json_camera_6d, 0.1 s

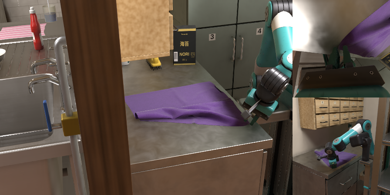R 365 72 1275, -19 65 73, -82 -52 26, 13. Camera 690, -5 -89 -46
{"arm": {"position": [0.365, 0.072, 1.275], "rotation": [-0.549, 0.550, -0.629, -0.815, -0.519, 0.257], "gripper": 0.013}}

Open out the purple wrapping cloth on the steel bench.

{"arm": {"position": [0.362, 0.069, 1.274], "rotation": [-0.548, 0.550, -0.630, -0.816, -0.516, 0.260], "gripper": 0.022}}
